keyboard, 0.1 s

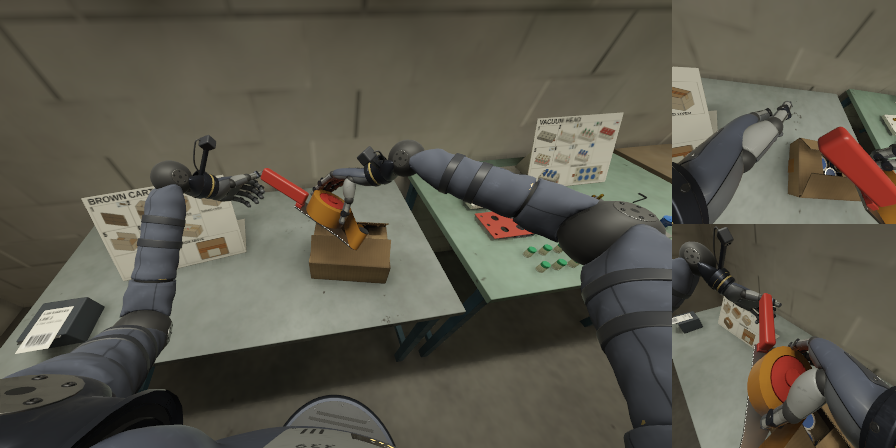R -18 399 434, -46 84 -29, -61 -6 79, 96, tips 15 -10 123, 21 109 122, 4 107 125, -12 104 122, -28 102 103. L -204 429 493, 80 60 -4, 20 -34 -92, 0, tips 64 -95 80, 24 -81 105, 5 -84 111, -14 -78 106, -31 -69 91. Base. Head 9 47. Camera 1512, 0 73 68, 100 0 0

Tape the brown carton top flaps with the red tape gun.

R> d8 r2 w3 i3 e1 l3 x8 L> d5 w3 i2 e2 j3
